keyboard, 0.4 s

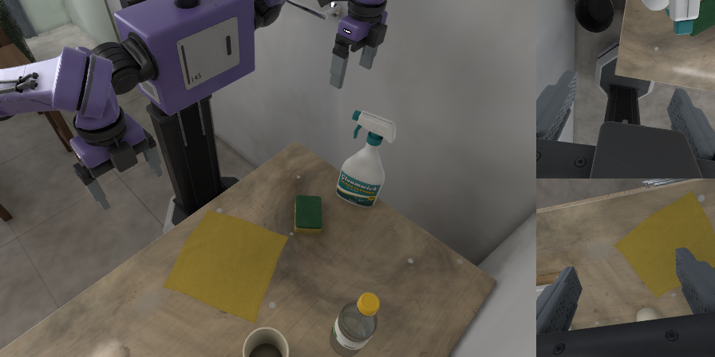R -238 488 387, 0 100 0, 72 0 70, 94. L 186 440 663, 0 100 0, -72 0 -70, 94. Camera 755, 1 77 63, 100 -1 0

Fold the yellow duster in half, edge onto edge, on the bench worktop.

R> d1 f9 s2 k1 q5 j2 x12 L> a16 f12 s7 k1 e3 x11
